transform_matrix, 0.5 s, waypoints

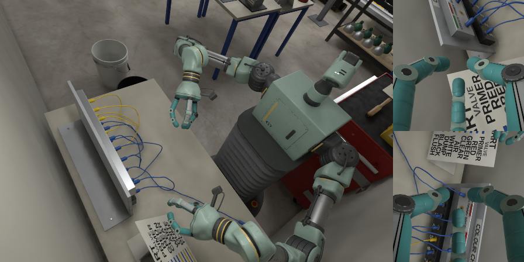R 462 -179 352, 51 63 -58, 83 -20 51, 26, tips 0 -21 147, 19 11 146, -18 10 147. L 631 50 328, 34 -76 -56, -88 -5 -47, 26, tips 0 21 147, 18 -11 147, -19 -10 147. Base. Camera 790 150 1018, -44 -35 -83, -81 55 20
right matrix: -0.208 0.835 0.510 0.462 0.749 -0.199 0.631 -0.179 0.629 0.513 -0.584 0.352; gripper: 0.026; thumb: 0.000 -0.021 0.147; index: 0.019 0.011 0.146; middle: -0.018 0.010 0.147
left matrix: -0.323 -0.884 0.340 0.631 -0.651 -0.053 -0.757 0.050 0.687 -0.465 -0.558 0.328; gripper: 0.026; thumb: 0.000 0.021 0.147; index: 0.018 -0.011 0.147; middle: -0.019 -0.010 0.147
base: 0.000 0.000 0.000

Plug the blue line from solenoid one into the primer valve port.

right matrix: -0.518 0.853 0.068 0.389 0.553 0.273 0.787 0.009 0.652 0.445 -0.613 0.311; gripper: 0.027; thumb: 0.000 -0.022 0.147; index: 0.019 0.011 0.147; middle: -0.018 0.011 0.147
left matrix: -0.323 -0.884 0.339 0.631 -0.650 -0.054 -0.758 0.051 0.688 -0.465 -0.557 0.327; middle: -0.019 -0.011 0.147
